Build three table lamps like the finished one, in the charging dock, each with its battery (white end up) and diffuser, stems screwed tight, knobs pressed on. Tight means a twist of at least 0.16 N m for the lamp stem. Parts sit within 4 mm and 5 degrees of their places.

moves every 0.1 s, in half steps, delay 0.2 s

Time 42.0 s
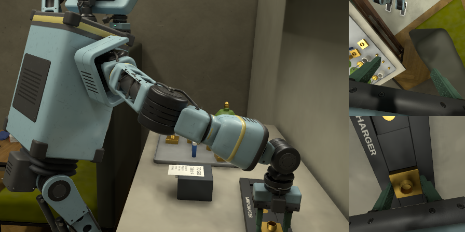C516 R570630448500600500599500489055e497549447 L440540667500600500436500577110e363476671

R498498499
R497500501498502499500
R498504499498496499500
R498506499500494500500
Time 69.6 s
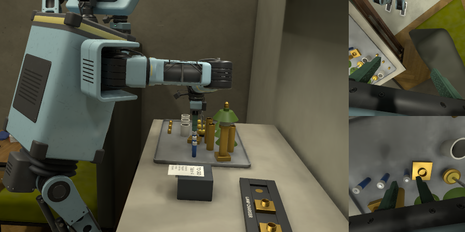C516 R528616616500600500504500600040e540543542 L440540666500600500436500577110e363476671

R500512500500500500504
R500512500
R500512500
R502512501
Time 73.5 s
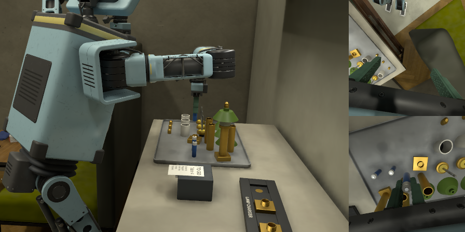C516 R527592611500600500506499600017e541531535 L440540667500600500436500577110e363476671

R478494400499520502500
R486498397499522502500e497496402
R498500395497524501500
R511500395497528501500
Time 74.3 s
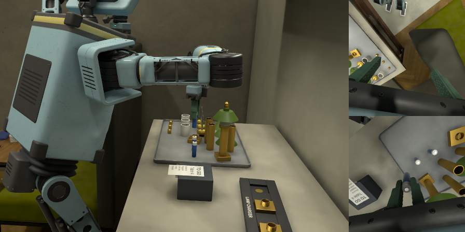C516 R527590567500600501541500591017e537532490 L440540666500600500436500577110e363476671

R533504396498530499500
R535506397500530500500
R534506399500530500500
R535506401498530499500
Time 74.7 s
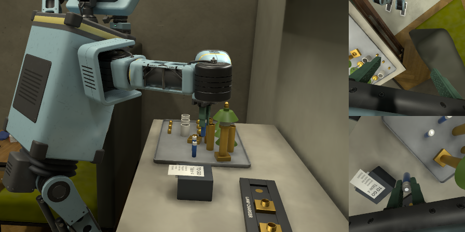C516 R534591545500600501560499580017e524537468 L440540666500600500436500577110e363476671

R536508404498530499500
R536510404500530500500e433520445
R534510403500530500500
R532512402499530502500e441520461
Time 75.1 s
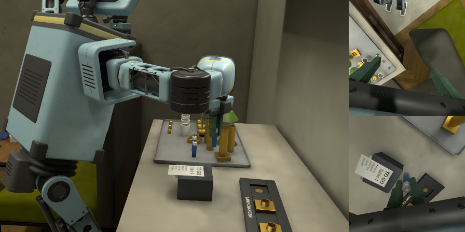C516 R541592524500600501577499564017e509540453 L440540666500600500436500577110e363477671

R535512401498530499500
R537514402498530499500
R538514403498530499500e460510481
R540514404500530500500
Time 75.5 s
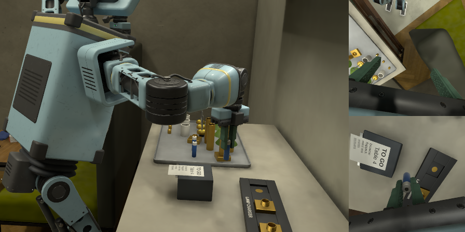C516 R549595502500600500589500545017e497543445 L440540666500600500436500577110e363477671

R540516404500530500500
R541516407498530499500e484502492
R541514407498530499500
R541514407500528500500e498504499
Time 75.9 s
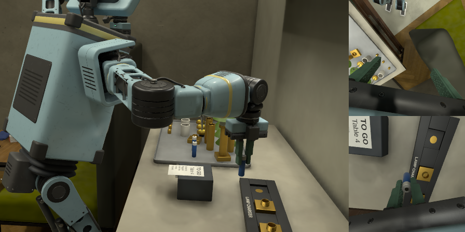C516 R558599482500600500597500524017e491544443 L440540666500600500436500577110e363476671

R538516408498528499500
R536510418499526497500
R530508426498522499500
R525506441498518499500e511502505
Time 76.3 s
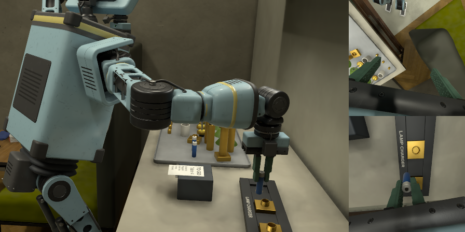C516 R566602462500600500600500503017e491544443 L440540666500600500436500577110e363476671

R520506452498516499500
R514504465500512500500
R508502473500508500500
R504500486
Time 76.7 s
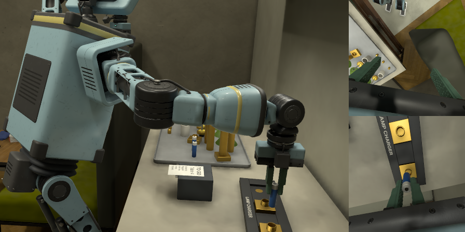C516 R570603451500600500600500491017e494544444 L440540666500600500436500577110e363476671

hold
hold
hold
R500506500
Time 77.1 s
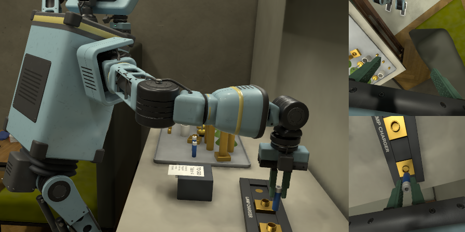C516 R571603449500600500599500490017e494544444 L440540666500600500436500577110e363476671

R498510499
R497516501
R497520501
R497524501
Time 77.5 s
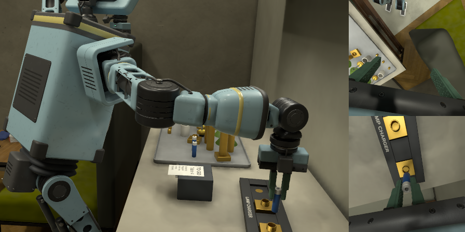C516 R571605449500600500599500490017e494544444 L440540666500600500436500577110e363476671

R497526501
R497524501e500508500
R497520501
R498514499
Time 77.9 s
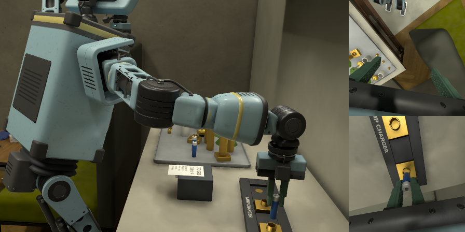C516 R570610449500600500599500490017e494545444 L440540666500600500436500577110e363476671

R498510499
hold
hold
hold
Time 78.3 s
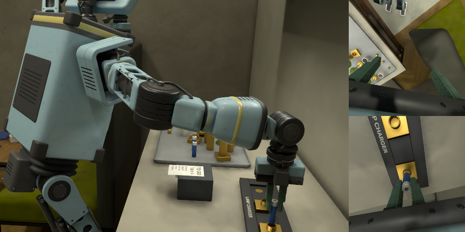C516 R570613449500600500599500490017e494545444 L440540666500600500436500577110e363475671

R500500500
R501500498500502500500
R501502498
R501504498
R502506501
R502504501
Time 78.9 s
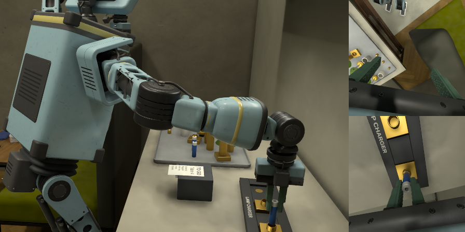C516 R570613449500600500599500489017e494545444 L440540666500600500436500577110e363475671

R500504500
R500506500
R500508500
R500506500
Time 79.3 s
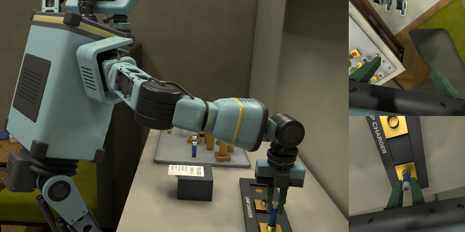C516 R570614449500600500599500489017e494545445 L440540666500600500436500577110e363475671

R500506500
R499504502
R499504502
R500506500
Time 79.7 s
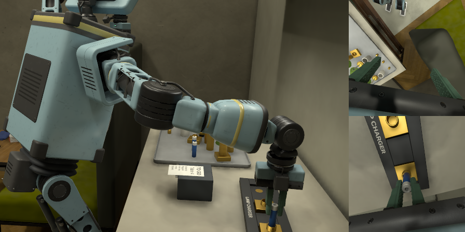C516 R570616449500600500599500489017e495545445 L440540666500600500436500577110e363475671

R500506500
R500506500
R500504500
R500504500
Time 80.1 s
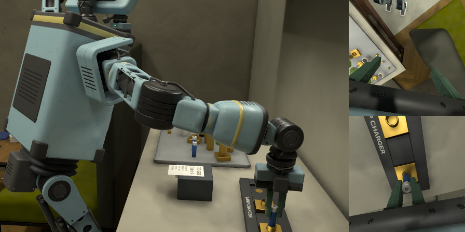C516 R570617449500600500599500489017e495545445 L440540666500600500436500577110e363475671

R500506500
R500506500
R500500500
hold
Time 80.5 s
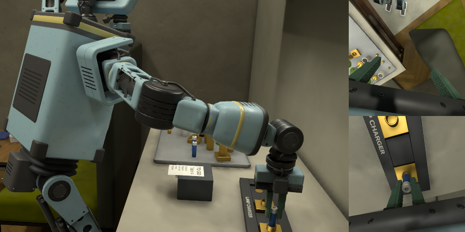C516 R570618449500600500599500489017e495545445 L440540666500600500436500577110e363475671

hold
hold
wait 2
R500500500500500500517
hold
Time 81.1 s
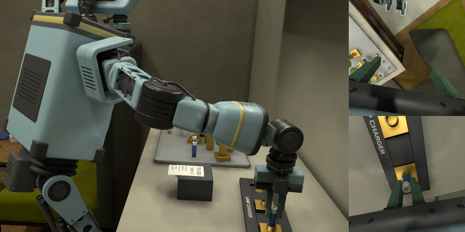C516 R570618449500600500599500489017e495545445 L440540666500600500436500577110e363475671

hold
hold
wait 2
R500488500
R500472500
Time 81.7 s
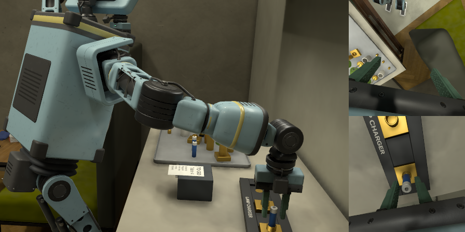C516 R570618449500600500599500489034e495545445 L440540666500600500436500577110e363475671

R500456500
R499444502
R496430509
R490422522500496500500e487500494
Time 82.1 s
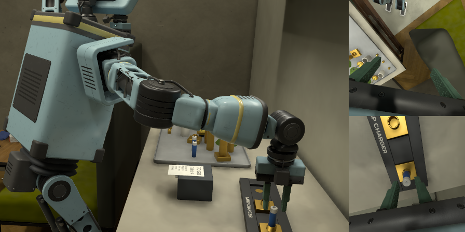C516 R570609449500600500599500489034e494544444 L440540666500600500436500577110e363475671

R478436547500486500500
R469456572500476500500
R461478583500472500500e483502494
R461490590500470500500
